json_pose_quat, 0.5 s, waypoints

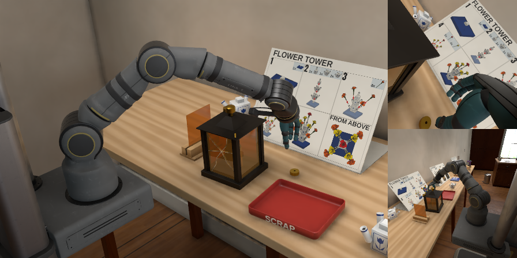R 560 -244 109, 0 0 -100, 95 33 0, 38, tips 13 14 105, 21 65 106, 6 65 106. Base. Camera -400 -1030 793, 55 70 -45, 75 -66 -10
{"arm": {"position": [0.560, -0.244, 0.109], "rotation": [0.001, 0.581, 0.814, -0.001], "gripper": 0.038, "thumb": [0.013, 0.014, 0.105], "index": [0.021, 0.065, 0.106], "middle": [0.006, 0.065, 0.106]}, "base": [0.000, 0.000, 0.000]}

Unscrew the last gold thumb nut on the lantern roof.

{"arm": {"position": [0.531, -0.116, 0.231], "rotation": [-0.002, 0.662, 0.750, 0.002], "gripper": 0.039, "thumb": [0.012, 0.013, 0.105], "index": [0.020, 0.065, 0.106]}}
